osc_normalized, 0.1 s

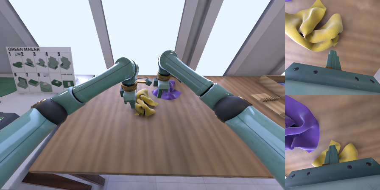R 632 -97 69, 0 5 -100, -100 1 0, 0. L 556 49 70, 1 -5 -100, -100 1 -1, 0. Base. Head 0 42. Camera 220 0 447, 74 0 -67, 0 -100 0

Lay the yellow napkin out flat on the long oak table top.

[0.000, 0.000, 0.000, 0.000, 0.000, 0.000, 1.00, 0.000, 0.000, 0.000, 0.000, 0.000, 0.000, 1.00, 0.000, 0.000, 0.000, 0.000, 0.000]
